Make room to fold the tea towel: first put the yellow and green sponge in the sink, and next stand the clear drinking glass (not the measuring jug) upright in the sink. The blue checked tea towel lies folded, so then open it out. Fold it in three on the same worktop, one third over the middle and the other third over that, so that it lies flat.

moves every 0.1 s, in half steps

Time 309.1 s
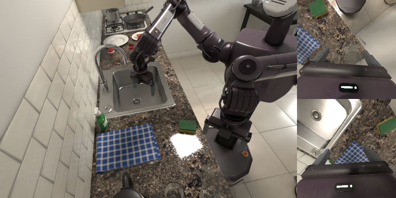C545 R478653417500600500581500441110e526568475 L551639330500600500581500441110e628566346

R504498501 L504498501
hold
R503500504
R503500508498500500500
R502502512496500499500
R502504514496500499500 L504500501
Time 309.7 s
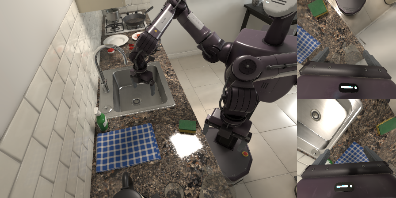C545 R478654419501600498581498441110e526569477 L551639330500600500581500441110e628566346

R502506518496500499500
R505510520494500497500
R507514521494500497500
R509518523491500495500
R511520521491498495500
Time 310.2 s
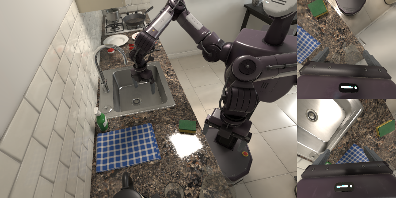C545 R479657423504600492581492442110e527574485 L551639330500600500581500441110e628566346

R513524519489496493500
R518530514487494494500e494538531
R523534507487492494500e492544531
R526536501487492492500e490548528
R531540494485490490500e487554524
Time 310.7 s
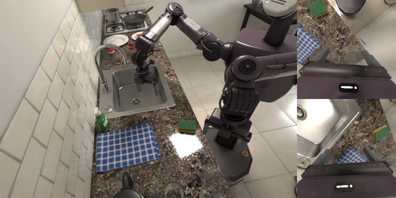C545 R483666426512597481583480448110e526585494 L551639330500600500581500441110e628566346

R538542485485486490500e487556522
R543542474483482492500e484558516
R548540463483480492500e481562511
R555538454483476492500e478562503
R560536448481472492500e475564497
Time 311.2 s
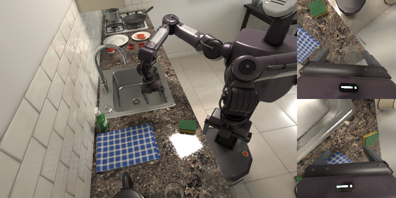C545 R497680416526591467589464472110e523601499 L551639330500600500581500441110e628566346

R563528441481470494500e472564490
R568524437481468496500e471560482
R574520434482464498500e470552472
R576512434482462500500e469544464
R576506436482462502500
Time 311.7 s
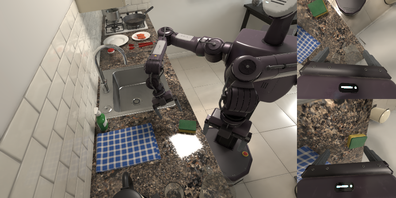C545 R515685397540584463591460510110e515615494 L551639330500600500581500441110e628566346

R577502439484460504500
R576500446485456506500e467528448
R573496454485456510500e471510445 Le492502501
R567496461487458512500e473498445
R568494467488454516500e472490437 Le492506503
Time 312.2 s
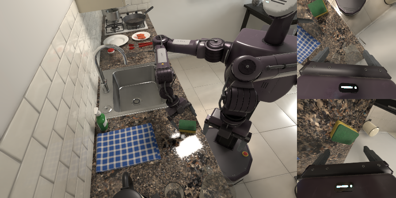C545 R535685384547583471581472551110e507620480 L551639330500600500581500441110e628566345

R559496474490456517500e474482441
R548498484492460519500e483474444
R539498493494462519500e485468449
R530498498497464521500e491462447
R521500503499466522500e493458450
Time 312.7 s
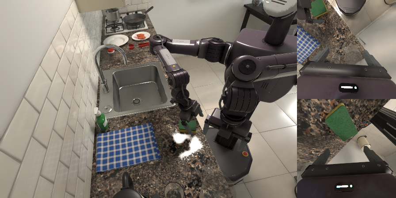C545 R545685380539590483559489580110e503612465 L551639330500600500581500441110e627566346

R511502507499468522500e498454458
R503502510499470522500e503450463
R496500513501472522500e506452467
R490500515503476522500e508454469
R486500516503478522500e509454477
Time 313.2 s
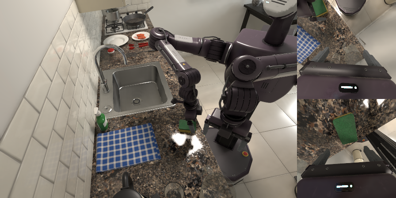C545 R544686384523597493537498593110e503599456 L551639330500600500581500441110e627566346

R482498516503480520500e512456480
R480496515502484518500e512460486
R480494515502486518500e514462486
R482494515504488516500e514466486
R481494513504490514500e513470488
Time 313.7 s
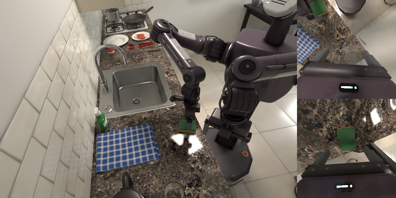C545 R538685388507600498523500597110e507588453 L551639330500600500581500441110e627566346

R483496510502492512500e511474492
R487496510501494510500e509480493
R491494507503496508500e505486493
R495496505e505490493
R498498502500500502500
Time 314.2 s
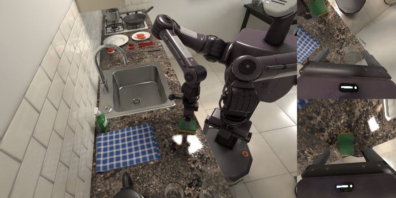C545 R534685389501600500519500598110e509583452 L551639330500600500581500441110e627566346

R502498502
hold
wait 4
R506498501
hold
hold
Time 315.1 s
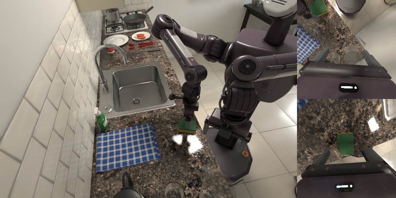C545 R534684390500600500519500598110e509583452 L551639330500600500581500441110e627566346

hold
R504522499e488524485
R506548497e477548477
R504556497e477560475
R504554497e479560479
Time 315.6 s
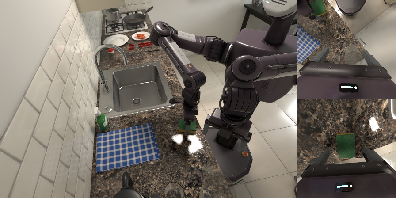C545 R535693389500600500519500598110e505592449 L551639330500600500581500441110e627566346

R506554497e482556482
R506552499e487546481
R504530499e496524484
Re499506494
hold
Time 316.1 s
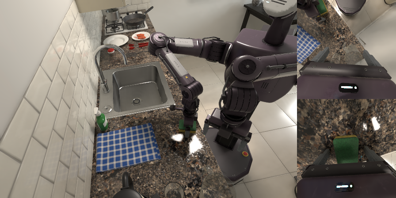C545 R535704389500600500519500598110e503601445 L551639330500600500581500441110e627566345

R502498502500500500460
R502500502500500500460
R502498500500500500460
hold
R504498499500500502460
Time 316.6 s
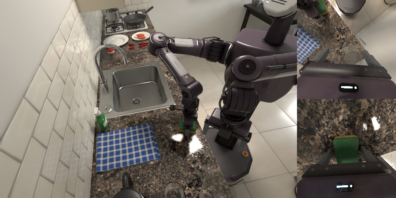C545 R535704389501600500519500598091e503601446 L551639330500600500581500441110e627566346

R504498501500500502462
hold
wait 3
R502500500
hold
hold
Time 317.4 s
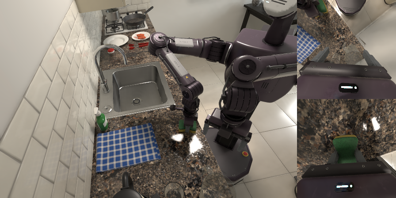C545 R535704389500600500519500598048e503601445 L551639330500600500581500441110e627566346

R482468504489500511500
R461440507479500521500
R449436515473500526500
R441446526475500525500
R431462539484502516500
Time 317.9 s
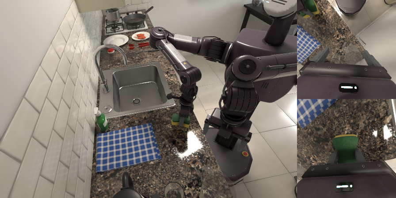C545 R524691392482597482517521596048e504603466 L551639330500600500581500441110e627566346

R424478550491504509500
R421492557493504505500
R422500563495504505500e558586605 Le494504503
R422504567495504505500e566562586
R420504567495506505500e564528572
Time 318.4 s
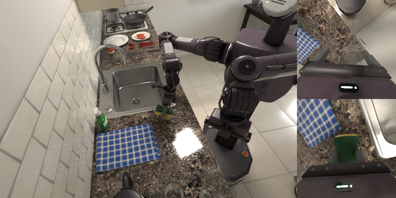C545 R502689408477594476519529594048e519625498 L551639330500600500581500441110e627566345

R420500563495506505500e558510561
R420500565495504505500e553496548
R420500563495504505500
R420502565495504505500
R420500563495504505500
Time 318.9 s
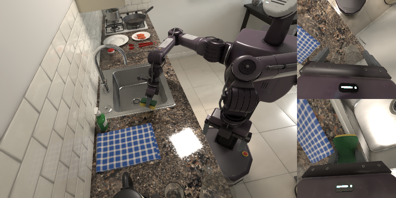C545 R479690427472592472522535591048e534626511 L551639330500600500581500441110e627567346

R422502563495506505500e520506514
R422504563493506505500e513510506
R424508563495504505500e504506501
R429526560498504502500e491498495
R439548554502506498500e476494485
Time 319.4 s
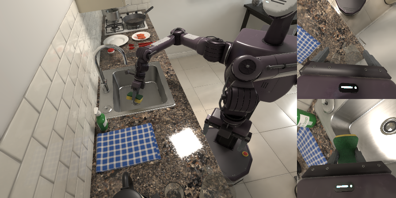C545 R457694444469590469525540588048e536627512 L551639330500600500581500441110e627567345

R455570542507508491500e462490475
R470586532510508487500e444488461
R481596525514508482500
R490600519516506482500
R494598515518504484500
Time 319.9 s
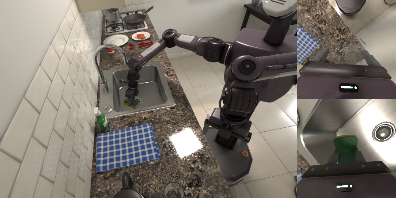C545 R448715453479595478535528589048e522623501 L551639330500600500581500441110e628566345

R496598513520502483500
R499598508520500481500e429506386
R504592503520500481500e443532387
R508558501513500488500e468530426
R508518501
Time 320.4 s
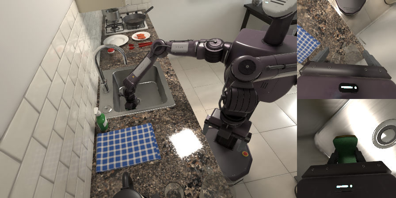C545 R447744455497600497538504592048e506626477 L551639330500600500581500441110e628566345

hold
hold
hold
hold
R500498498
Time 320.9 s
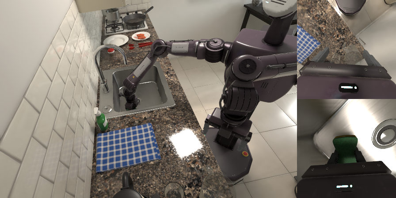C545 R447743455496600496539505592048e506626477 L551639330500600500581500441110e628566346

hold
hold
hold
R502498502
R502504500
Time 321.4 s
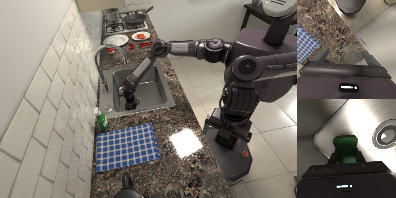C545 R447743455496600496539505592048e506626476 L551639330500600500581500441110e628566345

R504508499
R504508499
R502508500
R502508502
R504508501
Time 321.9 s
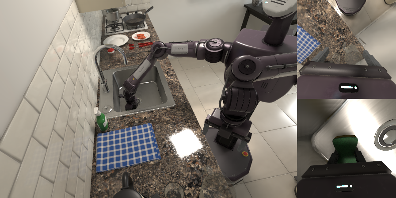C545 R446746455496600496539505592048e505627475 L551639330500600500581500441110e628566345

R504510499
R502496500
hold
hold
hold
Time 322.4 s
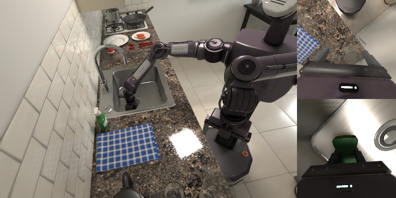C545 R446747455496600497539505592048e505627474 L551639330500600500581500441110e628567346

R504496501
hold
R502496500500500500540
hold
R502496500
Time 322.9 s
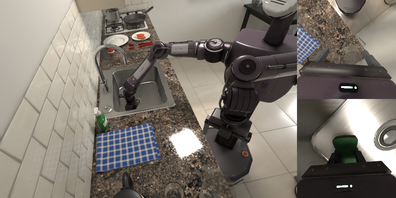C545 R446746455496600497539505592048e505627475 L551639330500600500581500441110e628566345

R504496501
R504496501
hold
hold
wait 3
R504496501
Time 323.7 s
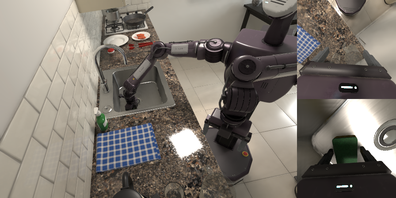C545 R447746455496600496539505592088e506627475 L551639330500600500581500441110e628566345

hold
hold
hold
R504450499491498509504 L511498505498516502497
R504402497484494518507 L519498506497530504493
R508384499481492521500 L525496509495534505500
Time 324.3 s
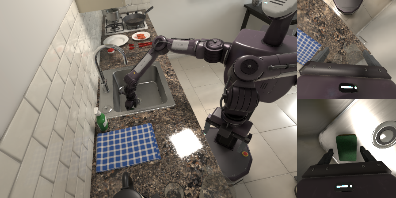C545 R446736455490599491536513592088e511622487 L552639330499600499574500432110e631565344

R511384494481490521513 L525498509495536505490
R513388488485486520500 L521500507495536505500
R514392482488482520505 L517500504497534504496
R517394478491480521500e555504549 L517500504497534504500
R525394473493478521504e552510542 L519500506497536504497
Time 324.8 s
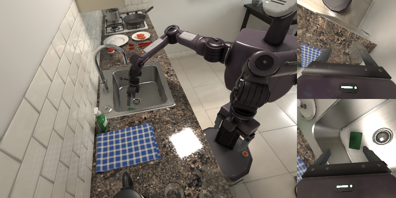C545 R450705451473593475518531593106e529620508 L558639332493600496547499412096e640562341

R533402457492476519500 L521498507495536507500
R539418440494476517500 L521498507495534507497e530490500
R542440422500476512500 L519498508497534504500
R545460409505476507500 L517498508497534504496
R546474401505476505500 L515500506495534505500
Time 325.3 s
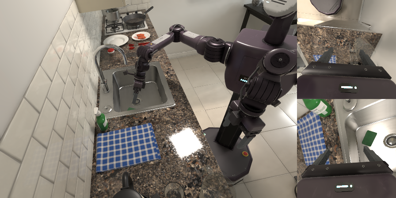C545 R460685433467588466492533594110e533621511 L562639334486599495514497401086e649560340

R546480401505476505500 L517502506495536505497
R548480403505478505500 L519500508497536504500
R548478403505478505500 L517498508497534504496
R548478403505478507500 L515500508495534505500
R546480401505478507500 L515502508495534505497e519494504
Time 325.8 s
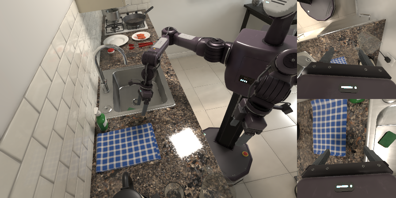C545 R472680405469588464469527591110e520619499 L566639336480598496480492402079e657559338

R546480403505476505500 L515502506492534503500
R548478403505476505500 L513500506488534502496
R548480403505478507500 L513502506486532500500
R546480403505478507500e458488409 L511502505488532500496e501496506
R546480401505478505500e463484404 L511502505488534502500e508500499
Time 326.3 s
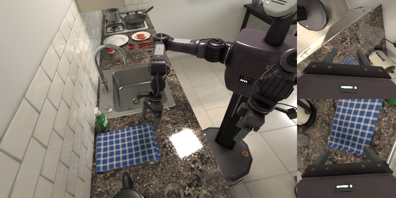C545 R484675377472588462448520583110e506617477 L568640337478597493450482415068e661557340

R546482401505478505500e471484399 L511502505488534502496e509506493
R545488399505476507500 L511502507488532502500e507504495
R543490399503476508500 L511504507486532502497e508500499
R541494400503476508500 L509502507486534502500e507504493
R539498400503476510500 L507502507488534502496e504510485
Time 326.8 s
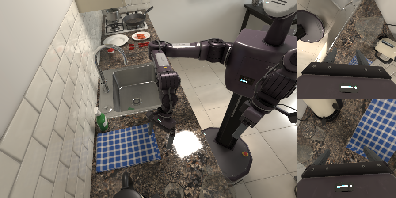C545 R495672349476588460430512570110e501613449 L571641339473596488426472439061e665558339

R537500398503476510500 L509504505488532500500e505506491
R537500396503476508500 L509504505488532500496
R539500398503476508500 L507504507488534502500
R539500400503476508500 L507504509488534502496
R539500400503476508500 L509504509486532502500e509506493
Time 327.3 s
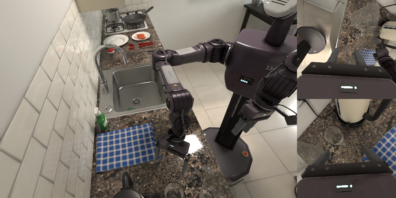C545 R504673319479588458415504552110e506611421 L572643340468594487411466470049e668559338

R536498406503478508500 L509504507486532502497e508512483
R521498443501486506500 L507504505488534502500
R508498483 L505504507488534502496
L506502511488532500500
R499496506 L504502512488530500500
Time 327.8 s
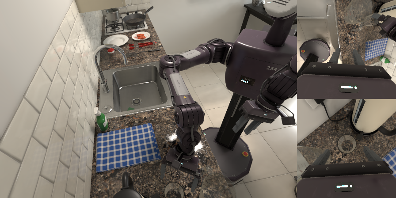C545 R509673306480588458409500542110e512610409 L573644341463592486407463504042e671560336

L503502508492520501500
hold
hold
L502498500
hold
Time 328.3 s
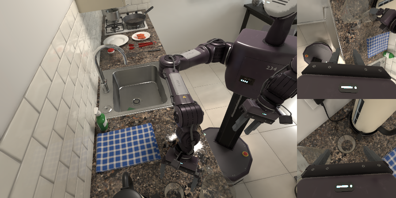C545 R509673306480588457409500542110e512610409 L574645342461591487408463513042e672560336

hold
R501498506 L503498504
R499500506 L503498506
L503498504
hold
hold
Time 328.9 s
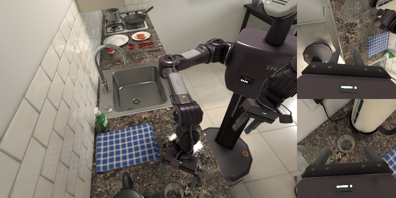C545 R508673306480588457409500542110e512610409 L574644342461591487408463513042e672560336

R497522490500502500496
R491546477500504500492
R490556473500504500500
R488554473500504500492
R488552473500504500500
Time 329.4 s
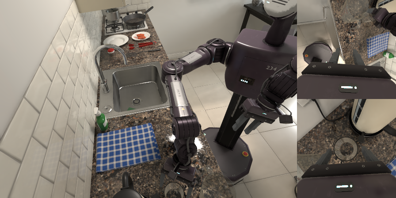C545 R506684301479588458411500545098e516615403 L574644342461591487408463513042e672560336

R491548477498504500500 L503498504
R496528486
R500506498
hold
R501498504500500500471
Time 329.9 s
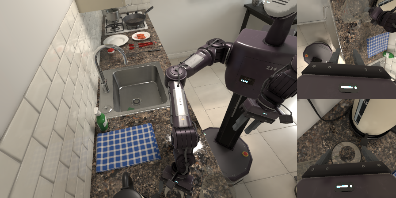C545 R504692297478588458412500547098e518619400 L574644342461591487408463513042e672560336

hold
hold
hold
hold
hold
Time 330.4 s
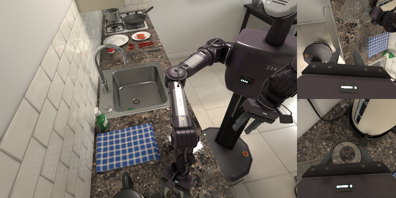C545 R504692297478588458412500547079e519619400 L574644342461591487408463513042e672560336

hold
hold
R495460527500502500500
R489426554500506500500
R482432579500508500500
R481464599500508500500
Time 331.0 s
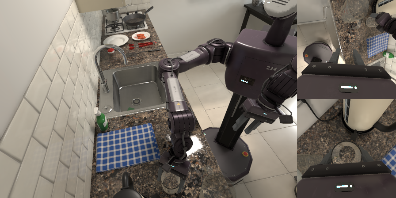C545 R501681310476588460414500551079e512614409 L574644342461591487408463513042e673560336

R480482606500510500500
R480492606500512500500
R479496604500512500500e471496585
R480498606500510500500
R482496605500510500500
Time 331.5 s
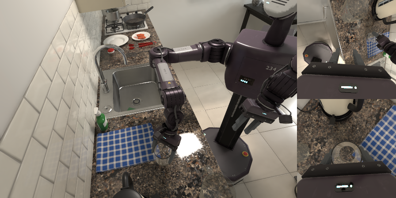C545 R495680339472588462419500559079e502614435 L574644342461591487408463513042e672561336

R482496607500512500500
R482498607500512500500
R482498605502510500500
R481498603502510500500
R481496603500512500500
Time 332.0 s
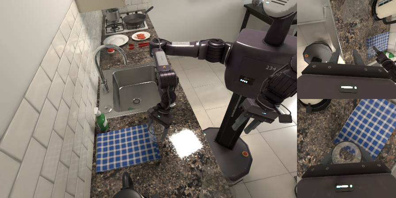C545 R490680369468588465426500568079e502616463 L573644343461591487408463513042e672561336

R482498605500512500500
R482498605500510500500
R482498605500510500500
R482498605500512500500
R481496603502512500500
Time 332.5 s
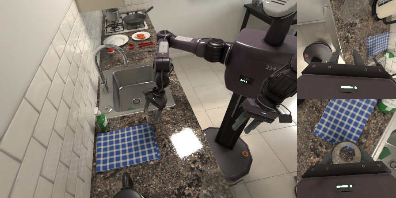C545 R484681398465588469434500575079e513619491 L574644343461591487408463513042e672561336

R481496603502510500500
R481498603500510500500e571514577
R481498603500512500500e574522571
R482498605500512500500
R484498605500510500500
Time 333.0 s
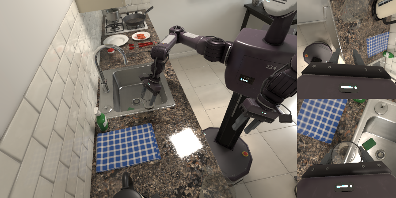C545 R478681427462588472442501582079e534623511 L574644343461591487408463513042e672560335

R484500605500510500500e576490542
R481502603500512502500
R483516599502512502500
R486536591500512500500
R493564570500508500500e542504513
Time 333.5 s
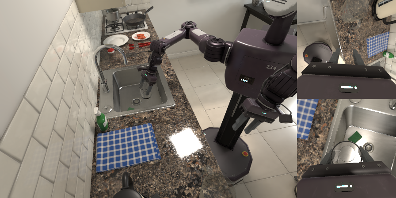C545 R473688454459588477451500587079e554622521 L574644343461591487408463513042e672560335

R500584546e525514505
R503594524e508518501
R507600509e491512495
R511602505e483514492
R511600505e481520492
